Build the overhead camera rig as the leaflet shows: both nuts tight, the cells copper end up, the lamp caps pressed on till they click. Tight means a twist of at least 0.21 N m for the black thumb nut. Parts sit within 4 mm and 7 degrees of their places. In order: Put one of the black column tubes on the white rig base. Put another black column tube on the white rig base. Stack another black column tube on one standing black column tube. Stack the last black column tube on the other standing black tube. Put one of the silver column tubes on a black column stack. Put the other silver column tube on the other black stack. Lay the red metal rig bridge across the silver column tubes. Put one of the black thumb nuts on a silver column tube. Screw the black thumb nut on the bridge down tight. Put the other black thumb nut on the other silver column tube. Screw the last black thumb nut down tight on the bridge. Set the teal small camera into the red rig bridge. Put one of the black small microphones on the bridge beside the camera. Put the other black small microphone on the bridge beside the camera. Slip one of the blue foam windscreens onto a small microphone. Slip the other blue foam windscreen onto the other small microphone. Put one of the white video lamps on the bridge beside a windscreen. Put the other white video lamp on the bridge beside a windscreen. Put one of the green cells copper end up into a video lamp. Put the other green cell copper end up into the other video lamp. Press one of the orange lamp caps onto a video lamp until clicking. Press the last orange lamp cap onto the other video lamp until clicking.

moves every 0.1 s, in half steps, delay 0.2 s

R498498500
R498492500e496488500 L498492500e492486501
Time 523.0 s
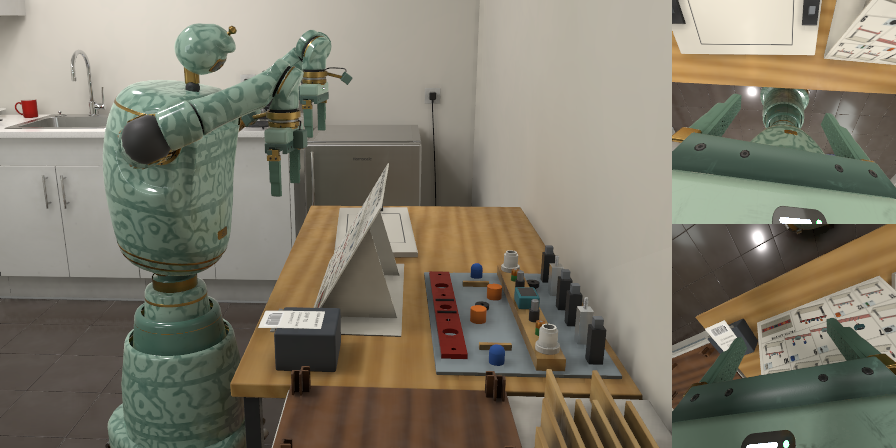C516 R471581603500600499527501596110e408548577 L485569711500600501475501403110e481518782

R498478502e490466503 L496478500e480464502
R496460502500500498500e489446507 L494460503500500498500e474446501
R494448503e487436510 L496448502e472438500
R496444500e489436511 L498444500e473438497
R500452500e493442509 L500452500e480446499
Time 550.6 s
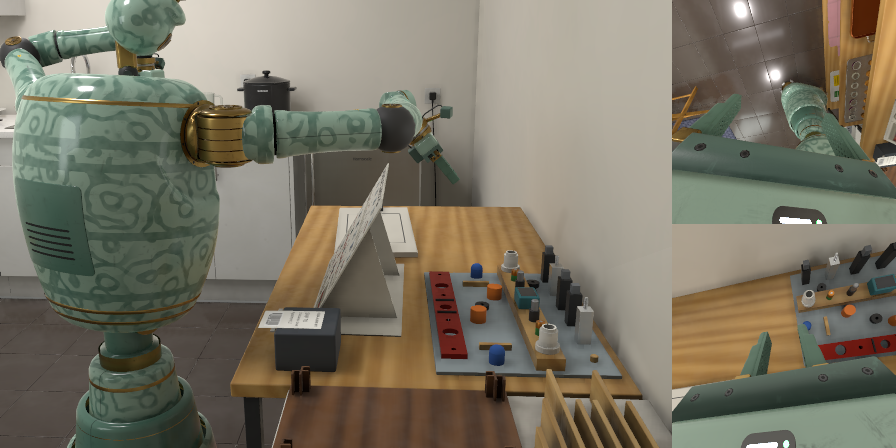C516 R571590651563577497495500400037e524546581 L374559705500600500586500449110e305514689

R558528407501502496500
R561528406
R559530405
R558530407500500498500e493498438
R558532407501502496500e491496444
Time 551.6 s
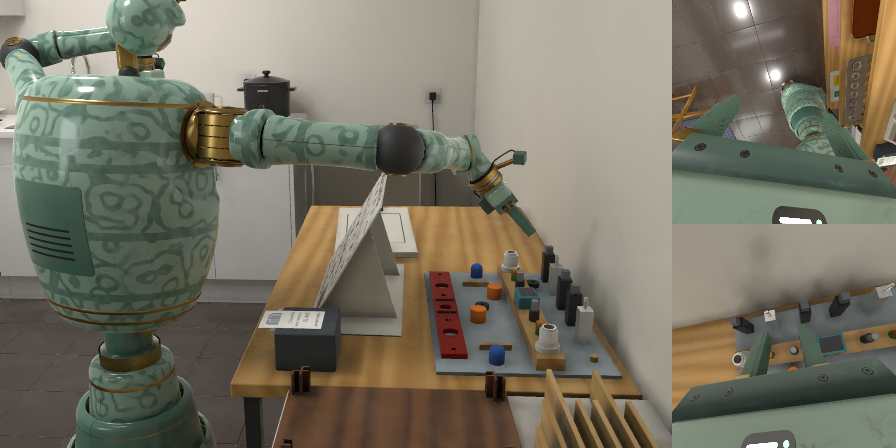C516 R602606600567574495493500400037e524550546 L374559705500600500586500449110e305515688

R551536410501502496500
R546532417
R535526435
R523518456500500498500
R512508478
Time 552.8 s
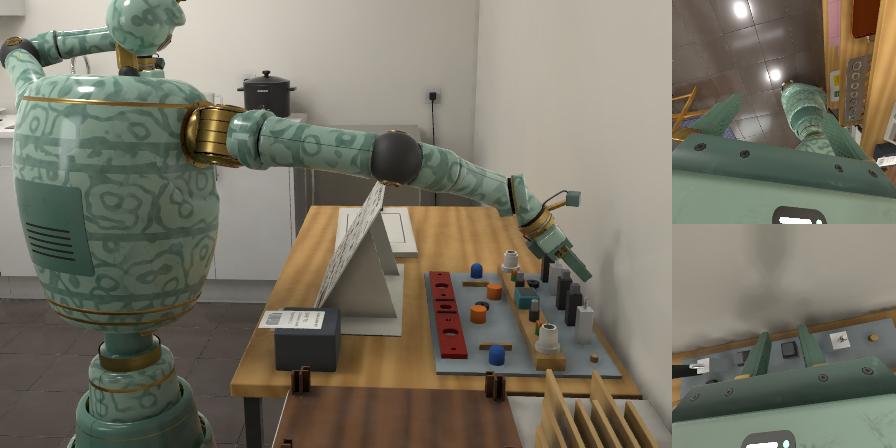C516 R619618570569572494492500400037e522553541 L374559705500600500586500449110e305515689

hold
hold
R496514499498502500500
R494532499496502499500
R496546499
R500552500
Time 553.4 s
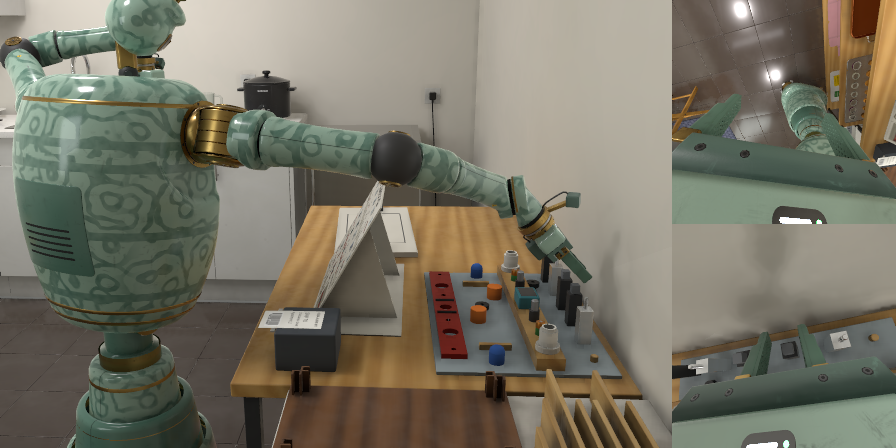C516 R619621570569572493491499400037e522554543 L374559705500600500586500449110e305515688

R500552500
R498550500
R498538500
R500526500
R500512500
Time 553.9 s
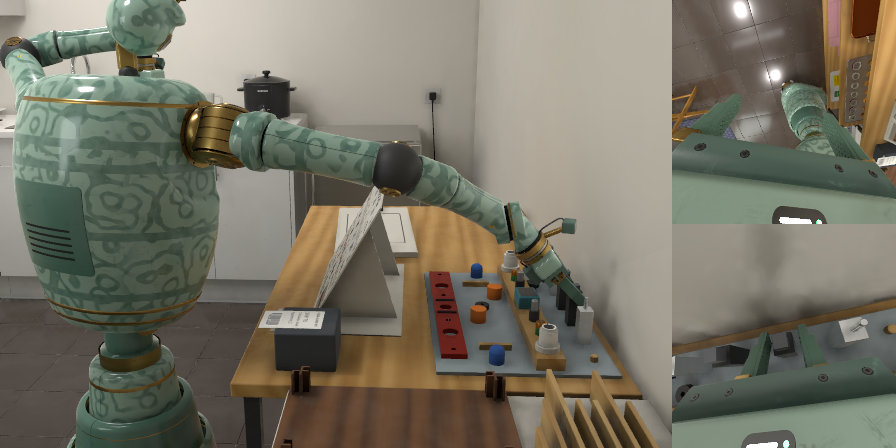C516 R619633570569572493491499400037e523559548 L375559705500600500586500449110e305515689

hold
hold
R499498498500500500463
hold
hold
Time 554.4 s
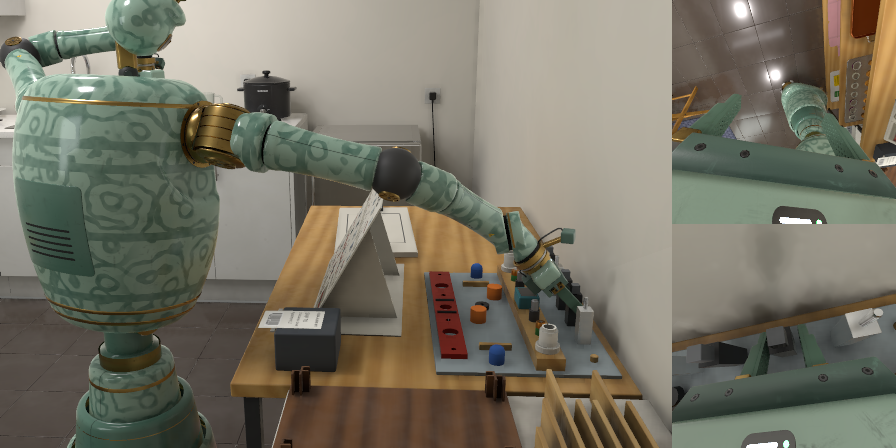C516 R619637570569572493491499400037e523561550 L374559705500600500586500449110e305515688

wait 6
R500498498
hold
hold
R500480498
R498460501
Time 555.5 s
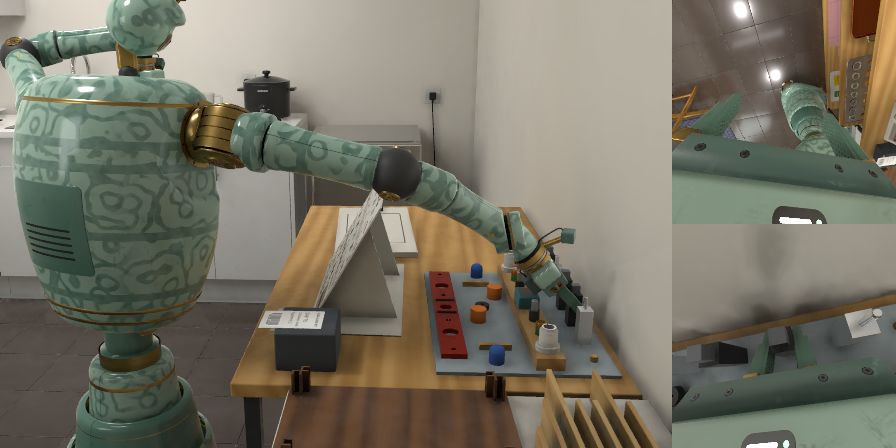C516 R619637570569572493491499400024e523561550 L374559705500600500586500449110e305515689

R484442513
R468430529
R451428548
R439430561
R436434568500498502500
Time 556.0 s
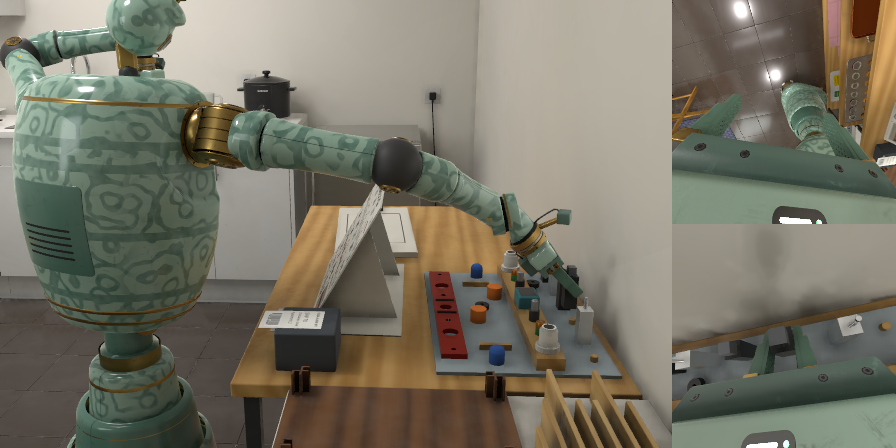C516 R614624574569572492491499400024e522553540 L375559705500600500586500449110e305514689

R434434568
R434434568
R433432570
R433434570
R433434570e509488521
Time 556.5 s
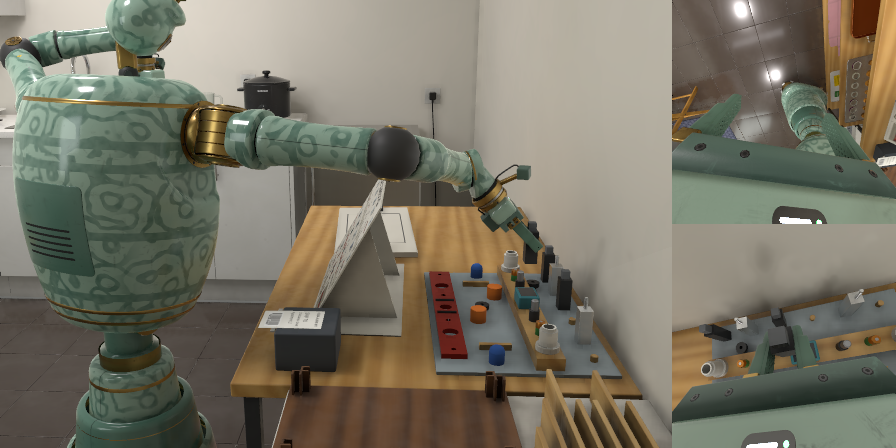C516 R597606592569572493491499400024e521549537 L375559705500600500586500449110e305514689

R433434570500498500500
R433432570
R433434570
R433436570498500501500
R431438569
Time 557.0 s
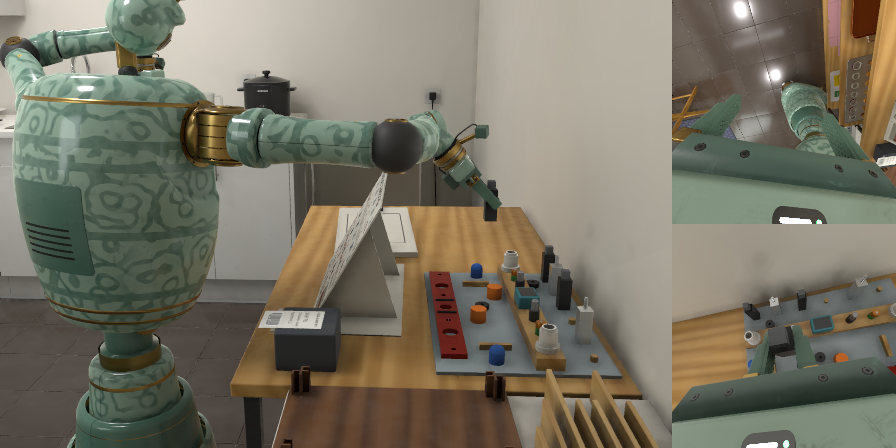C516 R582590608570571494492499400024e522547542 L374559705500600500586500449110e305514689

R429442569
R427448570e509476570
R422452571
R420456571500498500500
R419462570
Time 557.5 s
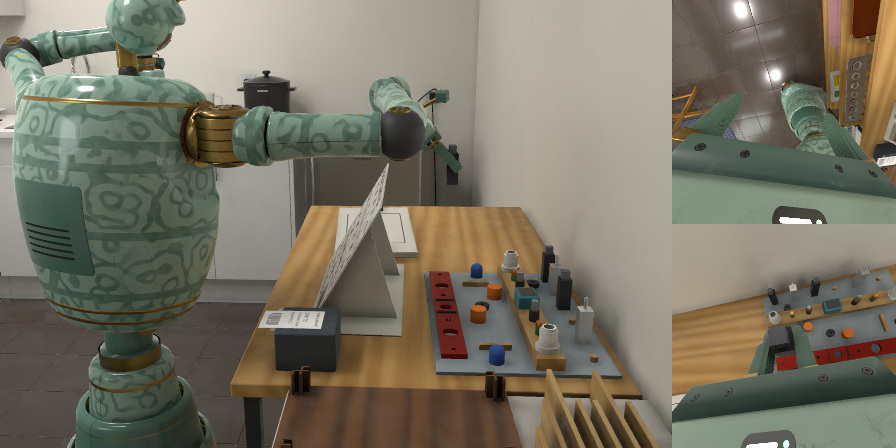C516 R564574626569572494492499400024e526543558 L375559705500600500586500449110e305514689

R417468570
R414472571e480438588
R415478569e470434585 Le502498500
R415484567500500500500
R420498565
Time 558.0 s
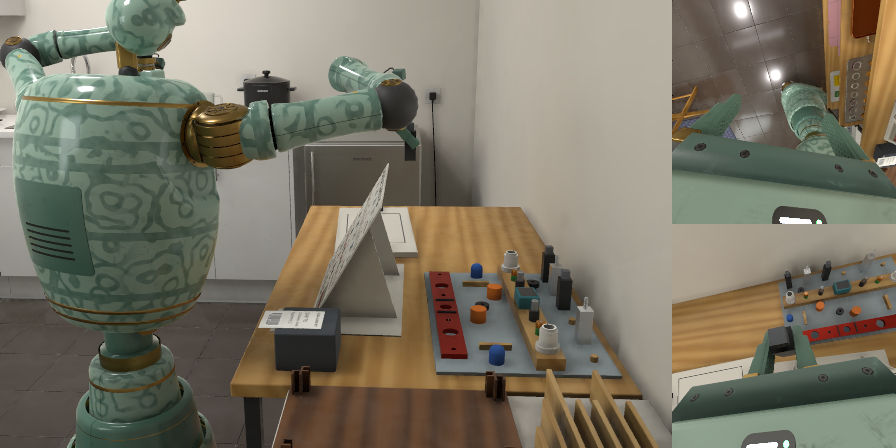C516 R540564648570572495493499400024e522528584 L375558705500600500586500449110e305514689

R425508562e459462574
R433522555e460476568
R438532549
R446546544
R452558542
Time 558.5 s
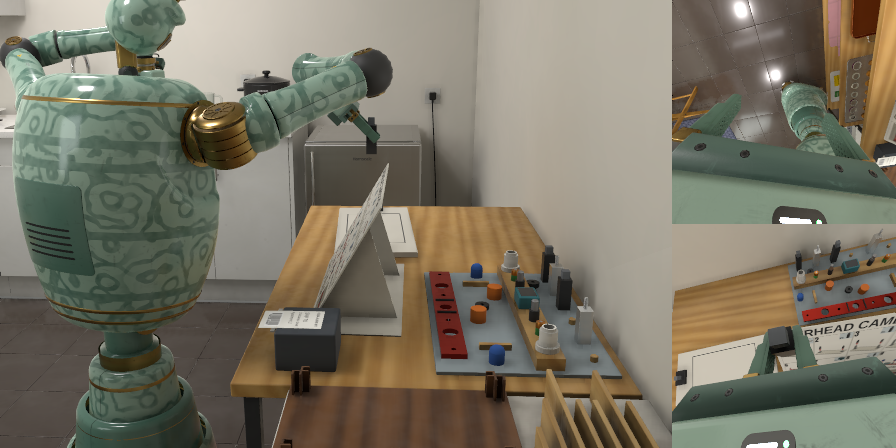C516 R521566663570572494493499400024e513521601 L374559705500600500586500449110e305514688

R458574537
R463584532
R470596528
R475604525502498500500
R476608523e482582533
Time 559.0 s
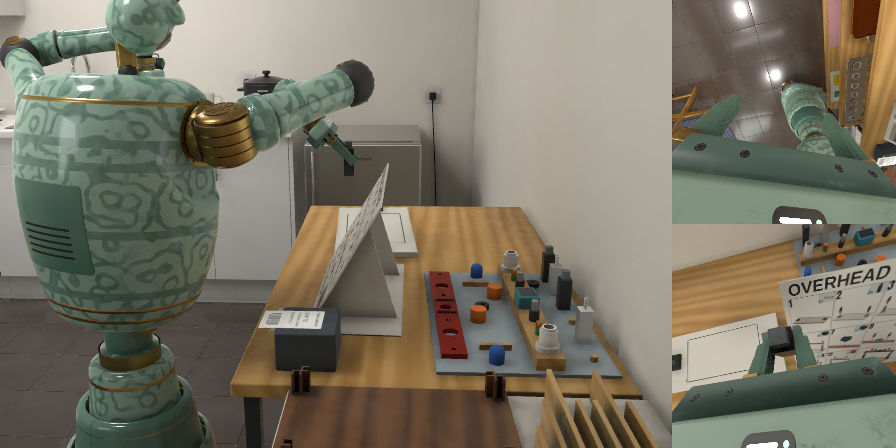C516 R508586675569572494493499400024e505532618 L374559705500600500586500449110e305514688

R476608521
R478604521
R478596521502496500500e473580518
R482576516e477568511
R489550510
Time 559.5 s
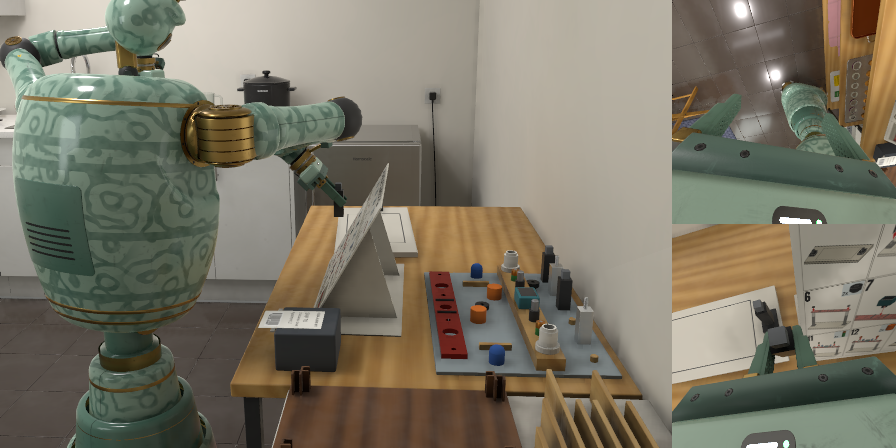C516 R502614681569572495493499400024e498553625 L374559705500600500586500449110e305514688

R497524503
R498508500
hold
hold
hold
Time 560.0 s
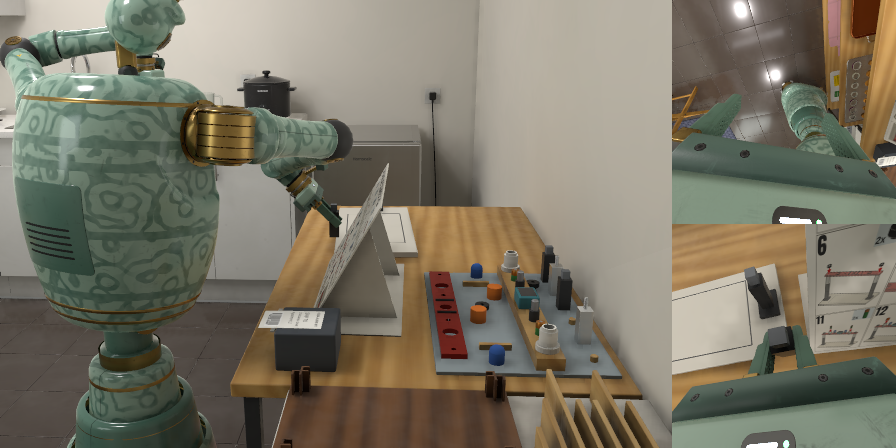C516 R500624683569572496495500400024e495559626 L374559705500600500586500449110e305514688

B501500500
B502501500
B504502500
B506503500
B508504500
B509504500
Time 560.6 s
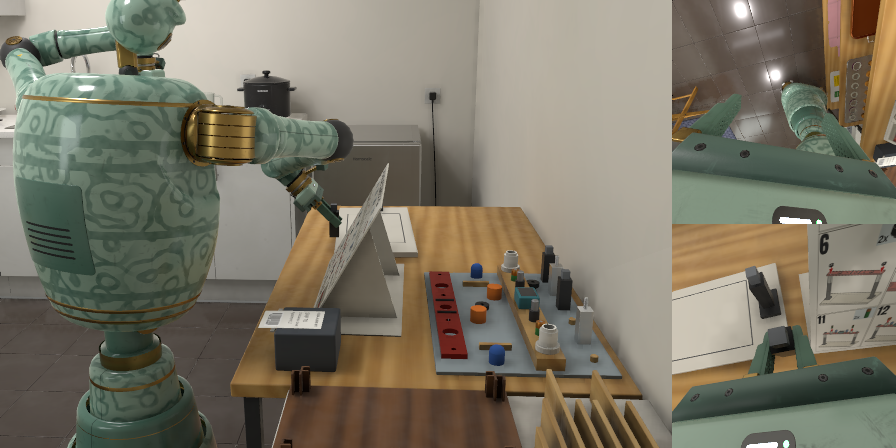C516 R500624684569572496495500400024e496559627 L375559706500600500586500449110e305514689

B511505500
B513506500
B514507500
B516508500
B517508500
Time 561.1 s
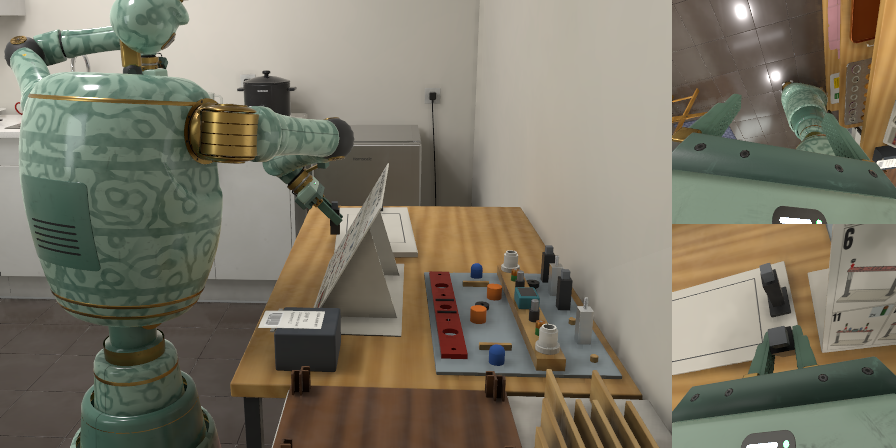C516 R501624691569572496495500400024e496559635 L375559713500600500586500449110e306514697

B518508500
B520509500
B521510500
B522511500
B523511500
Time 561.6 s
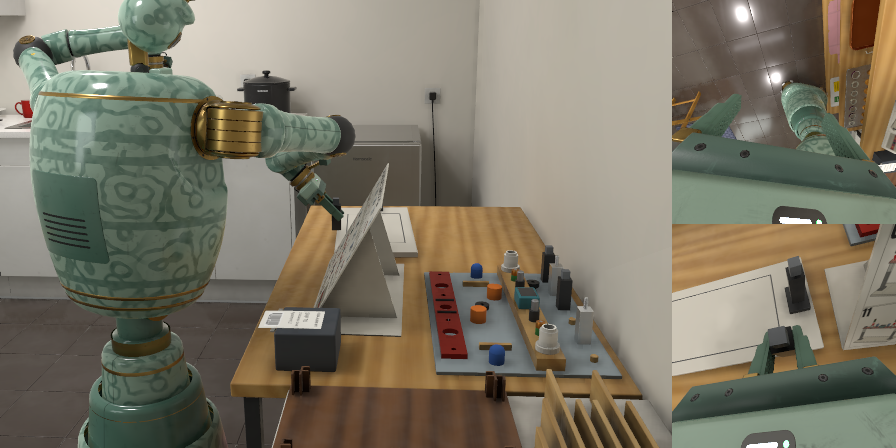C516 R502624701569572496495500400024e498559646 L376558724500600500586500449110e307514708

B525511500
B526512500
B526513500
B526513500
B526512501
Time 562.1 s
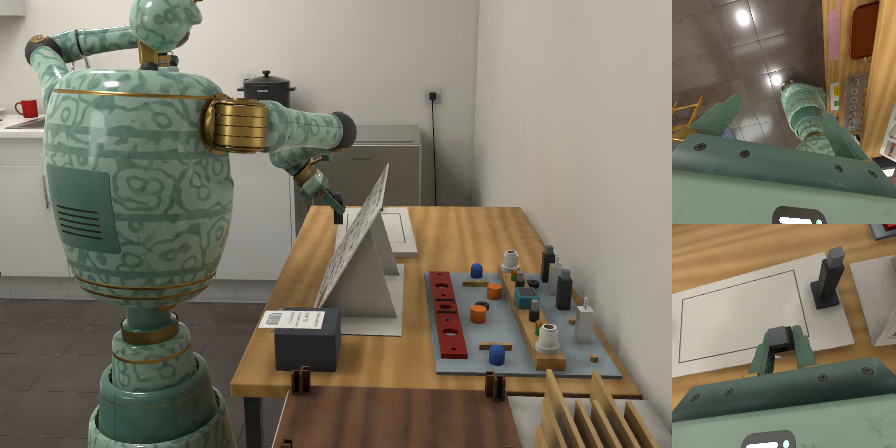C516 R503624714569572496495500400024e499559657 L378559736500600500586500449110e308514720

B527513501
B528513500
B528513500
B528513500
B528513500
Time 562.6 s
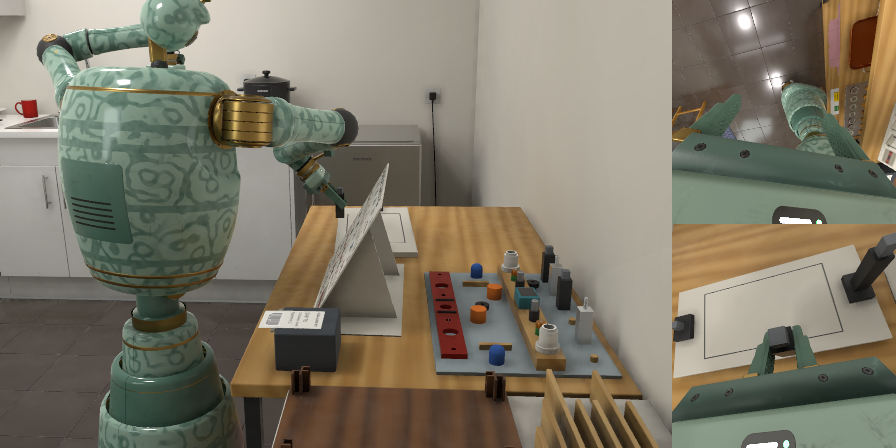C516 R504624730569572496495500400024e500559673 L379559752500600500586500449110e310514735

B528513500
B528513500
B527513500
B527513500
B526513500
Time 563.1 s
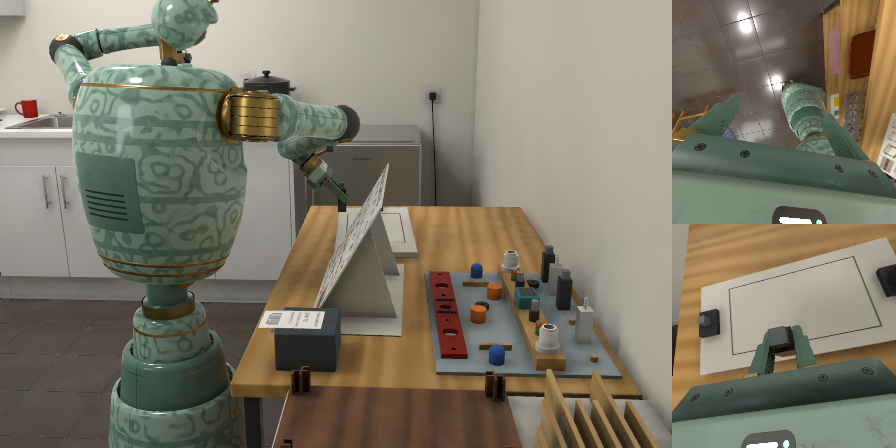C516 R506624748569572496495500400024e502559693 L381559771500600500586500449110e312514755

B526512500
B525512500
B524511500
B523511500
B522510500
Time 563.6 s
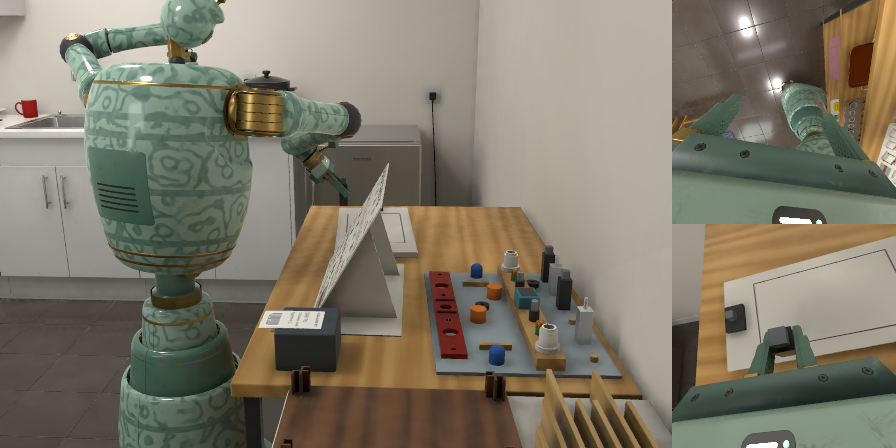C516 R508624764569572496495500400024e504559708 L382559786500600500586500449110e313514770

B520510500
B519509500
B519509500
B517508500
B515507500
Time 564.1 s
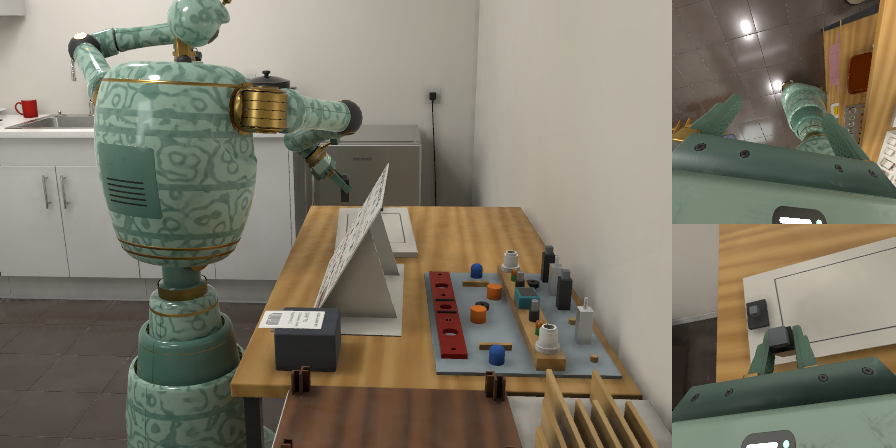C516 R509624775569572496495500400024e505559718 L383559797500600500586500449110e314514780

B514506500
B513506500
B511505500
B509504500
R500498498 B507504500
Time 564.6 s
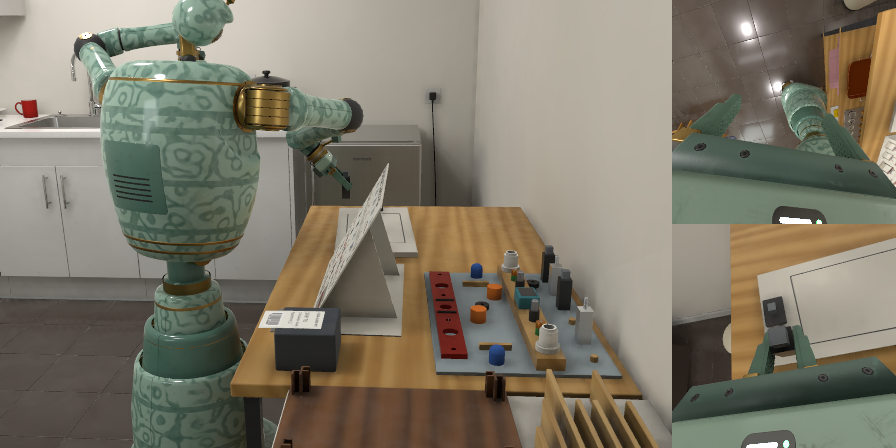C516 R510624784569572496495500400024e506559728 L385559807500600500586500449110e315514790

B505503500
B504502500
hold
hold
hold
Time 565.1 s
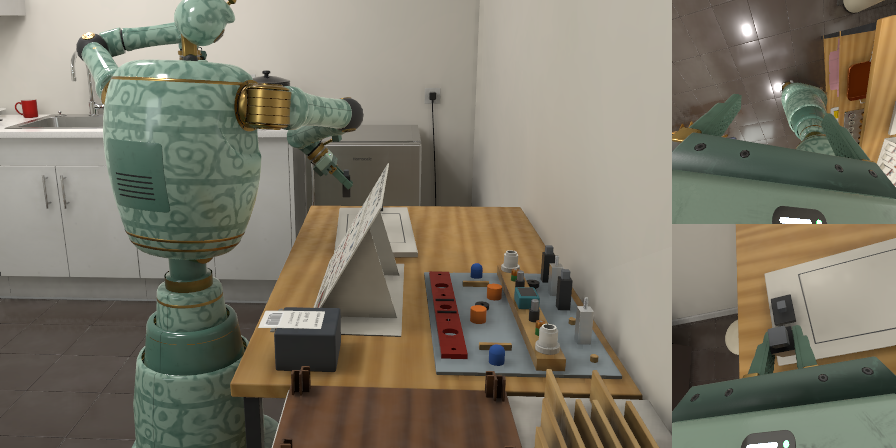C516 R510624788569572496495500400024e506559731 L385559810500600500586500449110e316514793

hold
hold
hold
R519498499
R538498497
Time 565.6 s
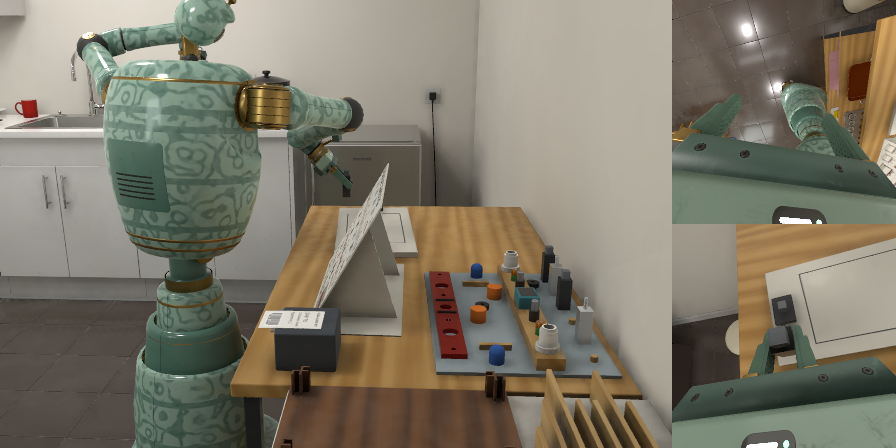C516 R510624788569572496495500400024e506559731 L385559810500600500586500449110e316514793

R555500495
R567498496
R571498497
R565500498
R546508497
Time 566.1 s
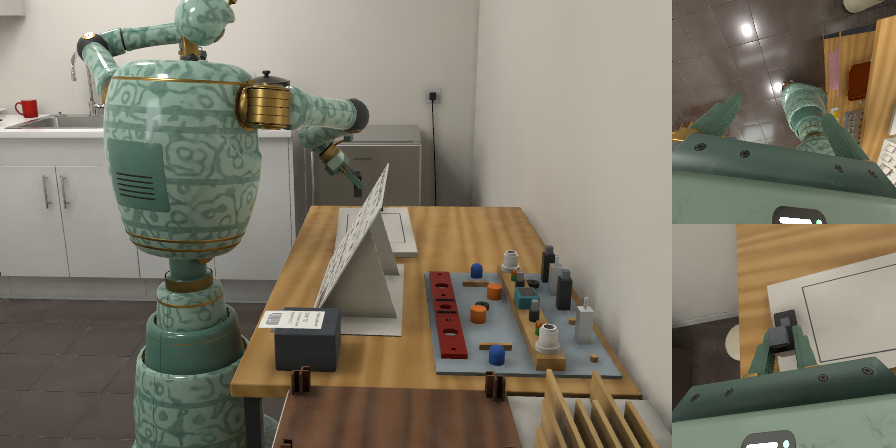C516 R521624787569572496495499400024e510559727 L385559810500600500586500449110e316514793

R523512498
R509510498
R500502500500500502500
R498500500
hold
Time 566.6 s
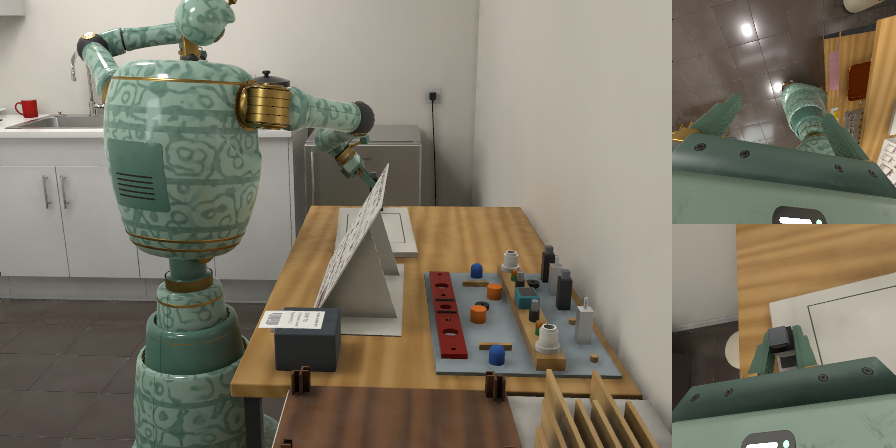C516 R532626787569572496495499400024e513561724 L385559810500600500586500449110e316514793

hold
R500502500500496500500
R500508500502492500500
R498510500
R498510500
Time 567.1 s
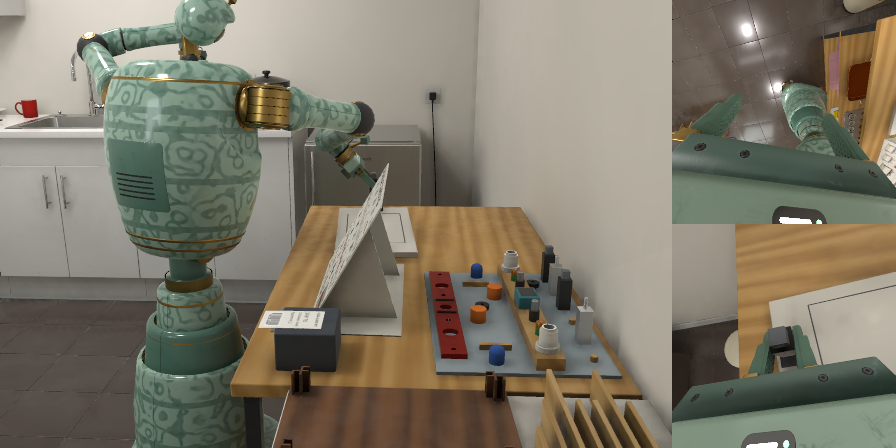C516 R532626787569573497496499400024e513561724 L385559810500600500586500449110e316514793

R500510500
R498514500
R498514501
R498510501
R498510501
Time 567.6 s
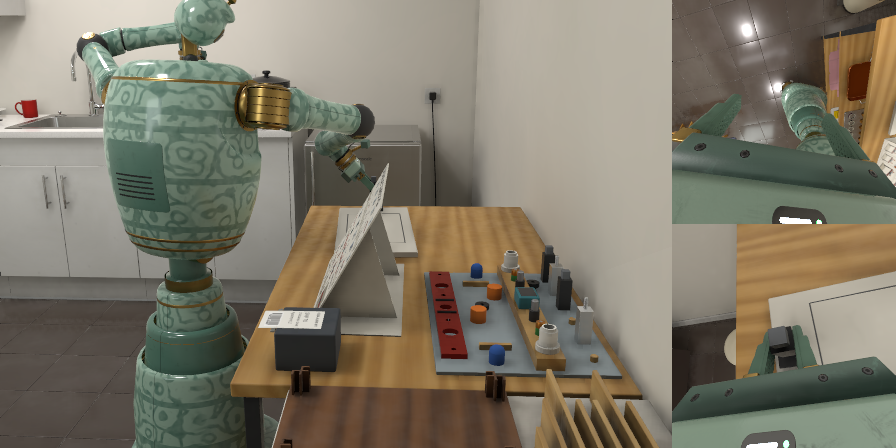C516 R532630787569572499498500400024e513563723 L385559810500600500586500449110e316514793

R498510501
R498506501
hold
hold
R498500501
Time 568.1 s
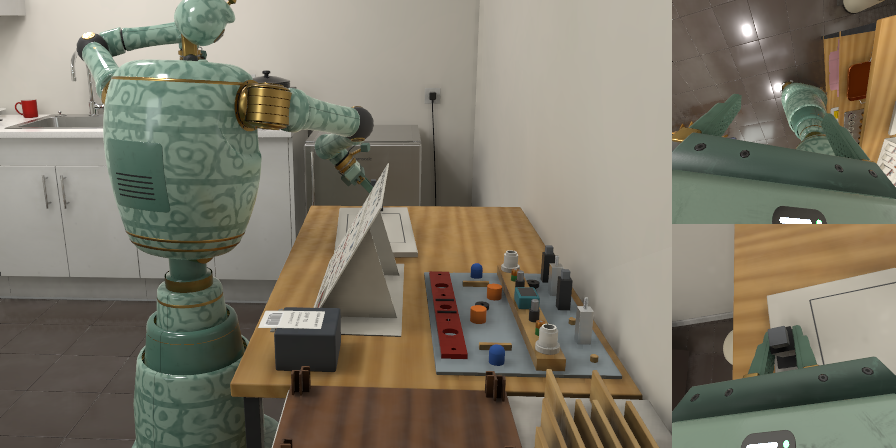C516 R532632787569572498498500400024e512564723 L385559810500600500586500449110e316514793

R498500501500500500514
R498498501500500500510
R500494500
R500478498
R500460498
R500436498
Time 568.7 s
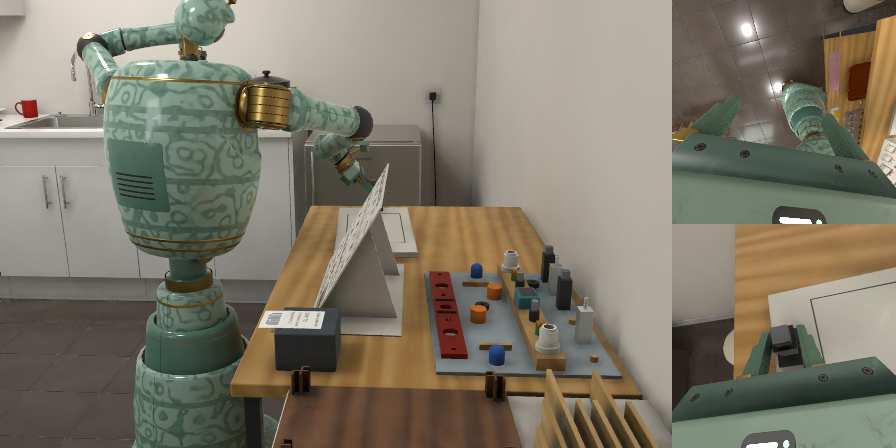C516 R531631787569572498498499400034e512564724 L385559810500600500586500449110e316514793

R501420496
R510420484e528448478
R523428467500500502500
R542446440
R557460420499502504500
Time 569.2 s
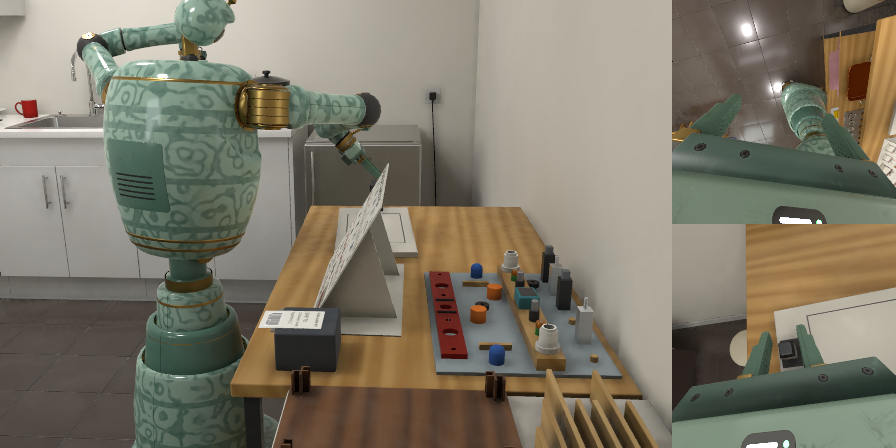C516 R533613785569572499499500400034e517555721 L385559810500600500586500449110e316514793

R564466409
R564466409500504502500
R564468409499504504500
R564468409
R565468407500502502500
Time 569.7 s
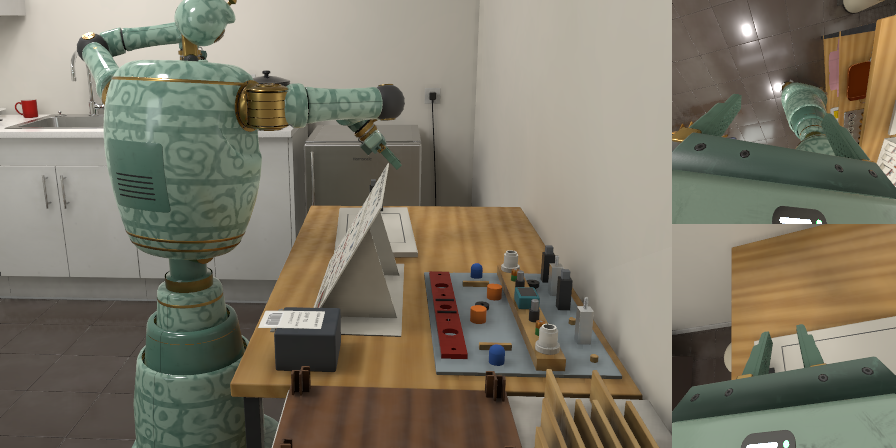C516 R550602761567574498497500400034e533546694 L385559810500600500586500449110e316514793

R564466409500502502503
R562466408499502504500
R562468410499502504500
R564468411501502502500
R564468411501502502500
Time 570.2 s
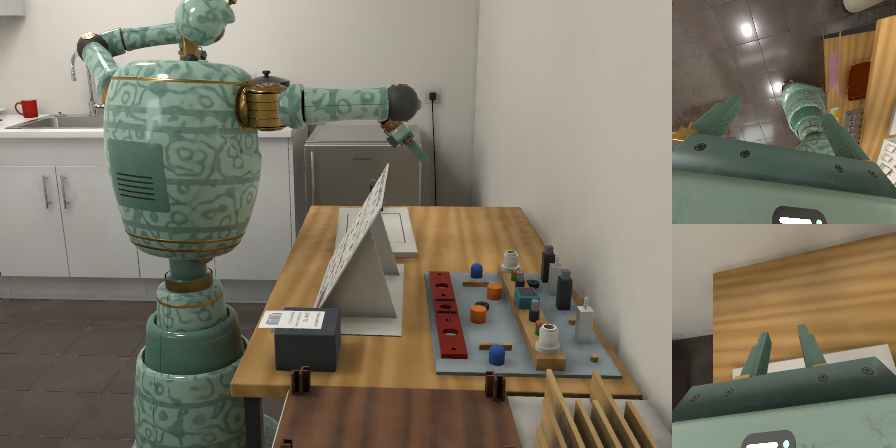C516 R567593737565576497496500400037e536544667 L385559810500600500586500449110e316514793

R564466411500502502500
R563466413500502502500
R562466410500502502500
R561466412501502502500
R564466411501502502500
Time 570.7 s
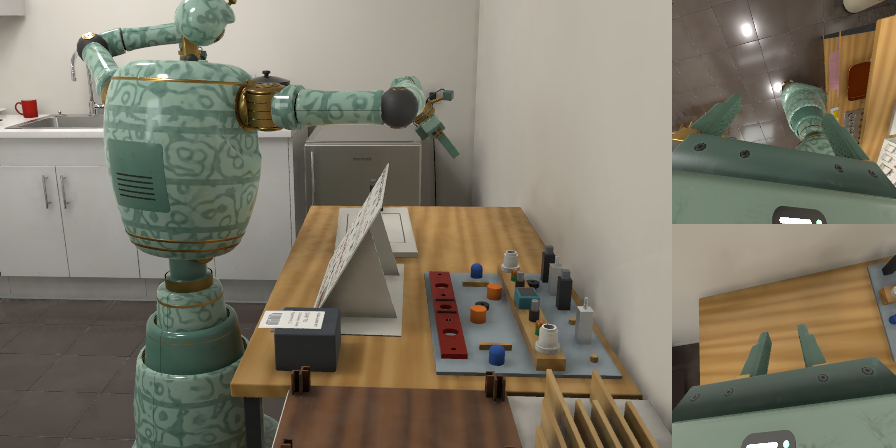C516 R582585716563578497495500400037e533544648 L385559810500600500586500449110e316514793

R564466411500502502500
R563466413500502502500
R563466413501502502500
R562466410
R562466410500502500500
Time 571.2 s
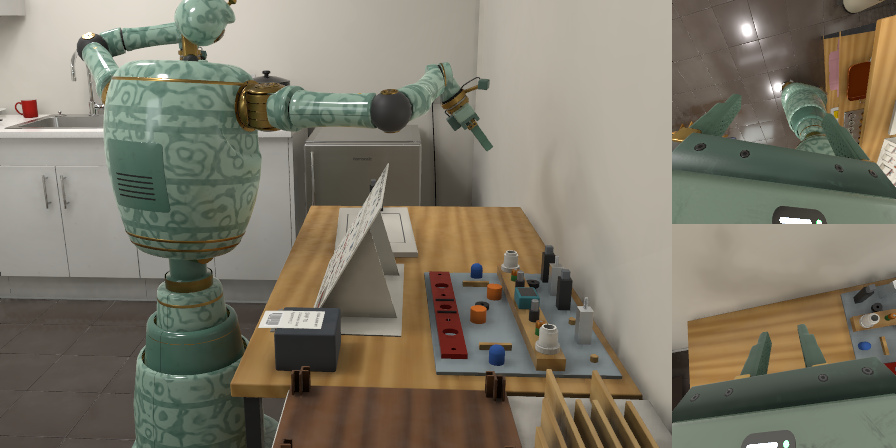C516 R601575689560580496493500400037e527544633 L385559810500600500586500449110e316514793

R561466414500502502500
R557468421
R544476439500502500500
R529484460
R515490481
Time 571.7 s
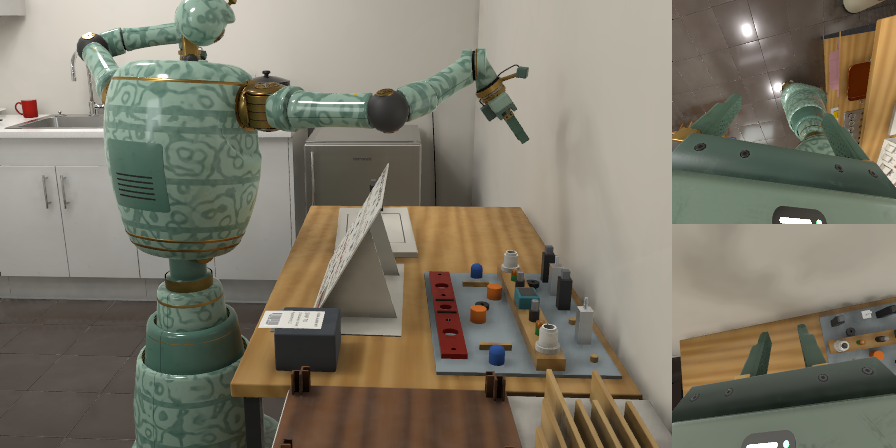C516 R615568668558581495492500400037e526544631 L385559810500600500586500449110e316514793

hold
R500498500
hold
hold
B495498503
B485493508
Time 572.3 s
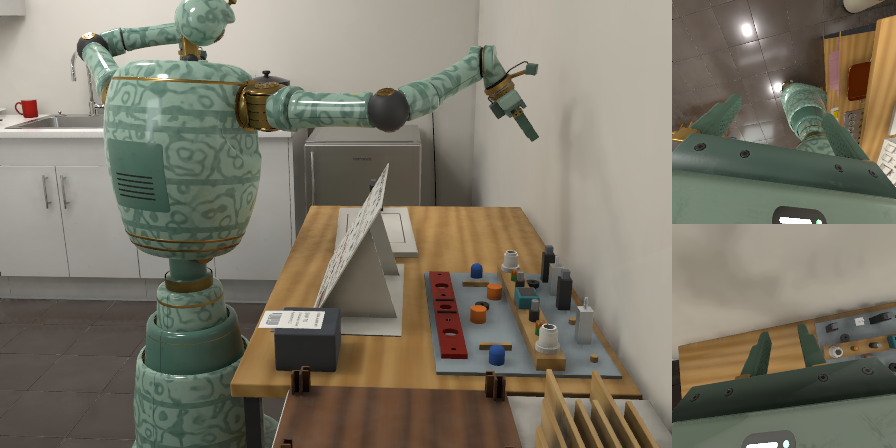C516 R617566665558581495491500400037e526544632 L385559810500600500586500449110e316514793

B475489513
B466485517
B460482520
B456480522
B454479523
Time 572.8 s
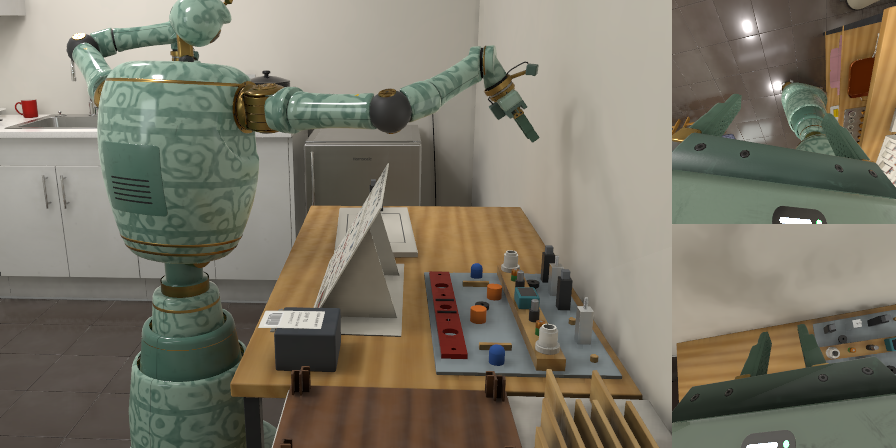C516 R616566662559581497495500400037e527544623 L378559796500600500588500453110e309514773

B455480523
B460482521
B467485517
B475489512
B485494507
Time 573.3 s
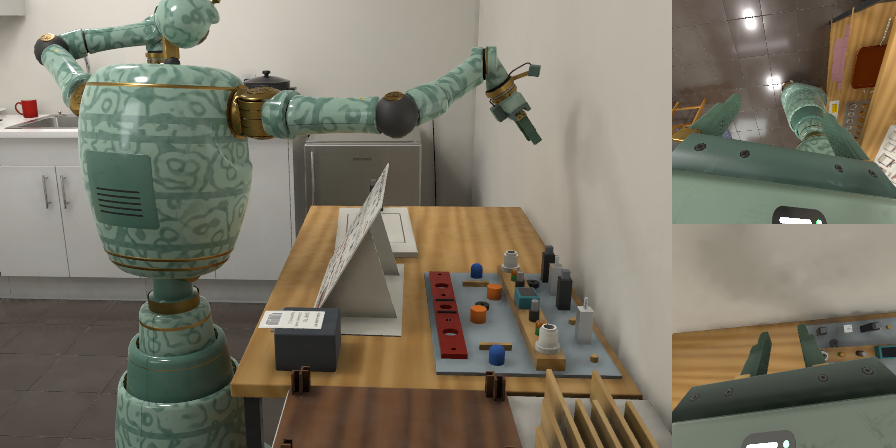C516 R615566654559581502503500400037e529544611 L368558771500600500592500460110e301514747

hold
hold
hold
hold
hold
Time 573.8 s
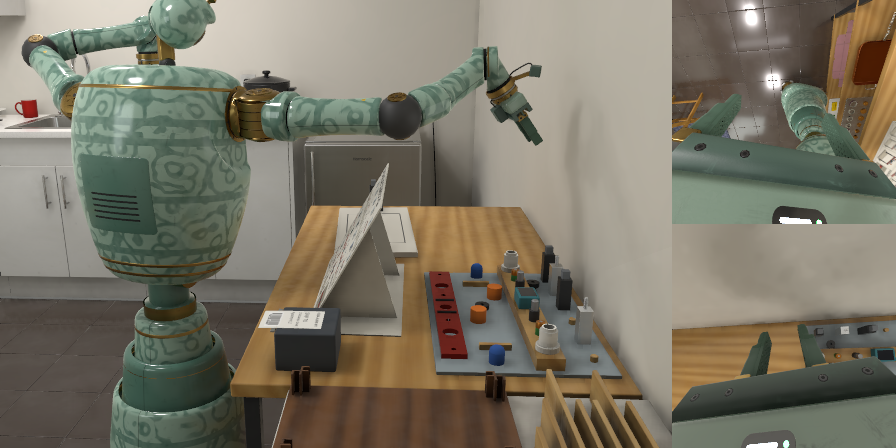C516 R615566653559581503505500400037e530544607 L365559763500600500593500462110e299514737

hold
hold
hold
hold
R502516490500502500500
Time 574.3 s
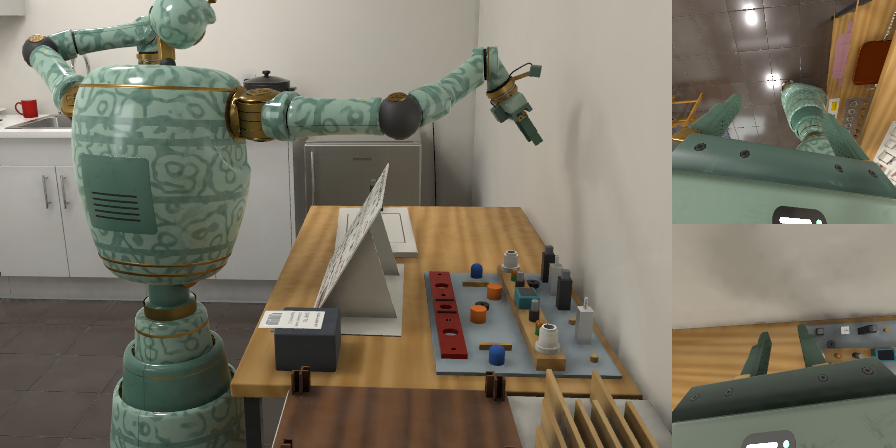C516 R615566653559581503505500400037e530544607 L365559763500600500592500462110e299514737

R505536483
R511560472500504500500
R516580461500508500500
R516592455500510500500
R515598452502508501500
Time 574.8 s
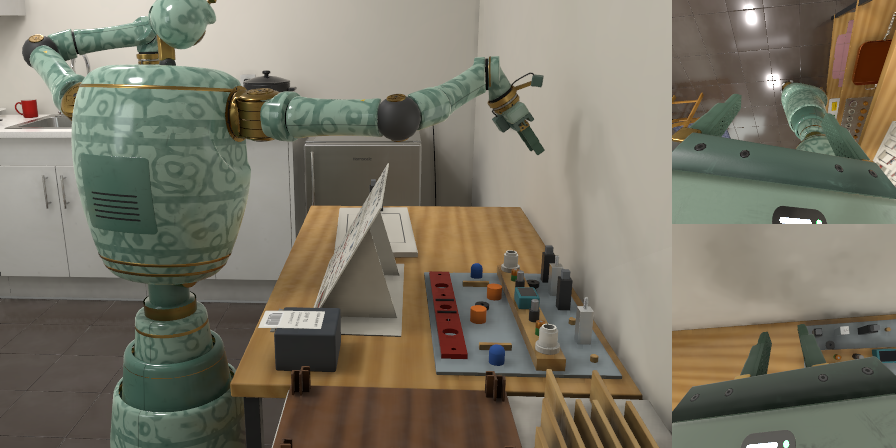C516 R617576648559581501503500400037e528545603 L365559763500600500592500462110e299514737

R515600452502508501500
R518600451500508500500
R517594453500508500500
R516588457500508500500
R511568468500506500500
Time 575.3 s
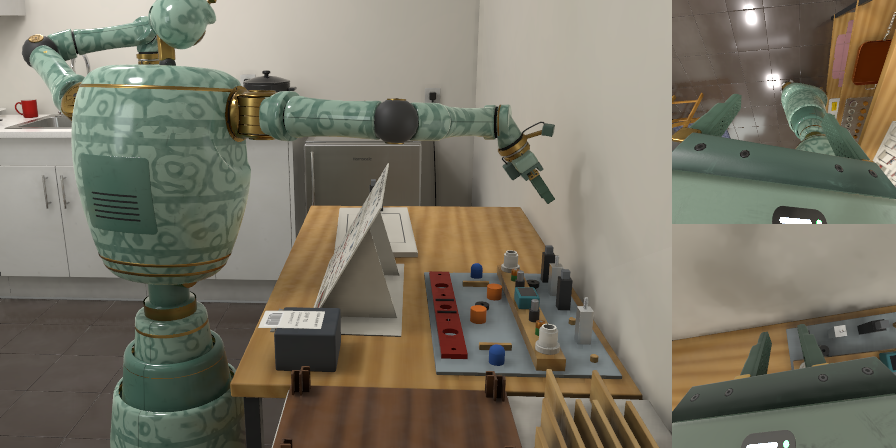C516 R622602636558581497495500400037e528546602 L365559763500600500592500462110e299514737

R506544479501504498500
R503520488
R500506496500502500500
hold
hold
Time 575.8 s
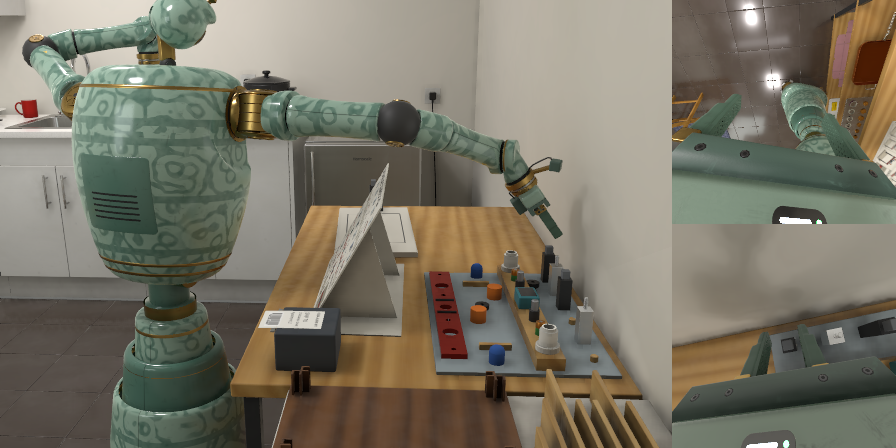C516 R624616629559581495491500400037e529547605 L365559763500600500592500462110e299514737

hold
hold
R498516499497498501500
R497534501
R497548501
R498554499498500499500
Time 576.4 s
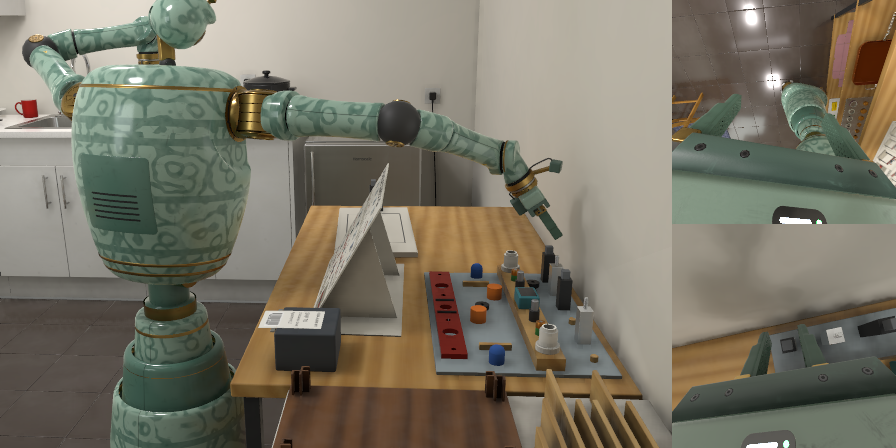C516 R624617629558581494491499400037e530547606 L365559763500600500592500462110e299514737

R499554497
R500552500
R500540500
R498528499
R498512499
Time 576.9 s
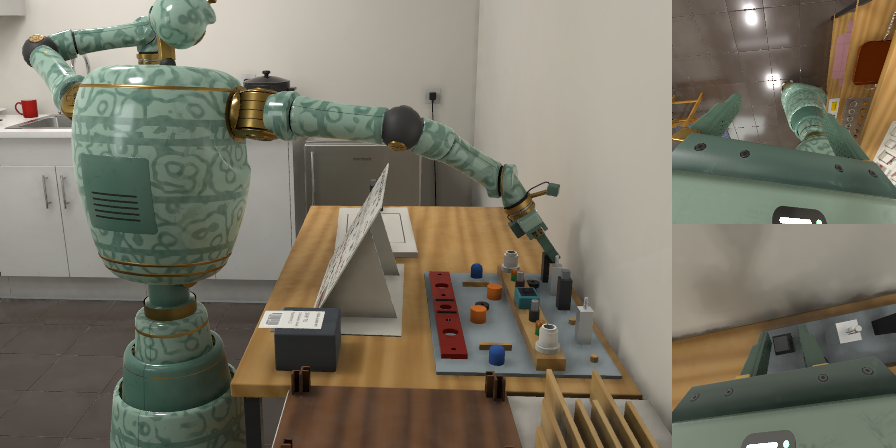C516 R624631629559581494492498400037e532551613 L365559763500600500592500462110e299514737

hold
hold
R500498500500500500463
hold
hold
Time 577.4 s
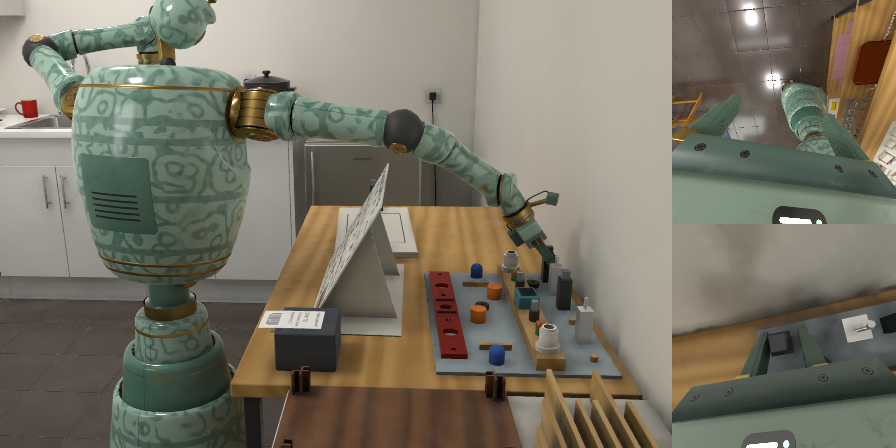C516 R624635629559581494492498400032e532553615 L365559763500600500592500462110e299514737

hold
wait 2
R498482499
R497464503
R486450518
R472446538
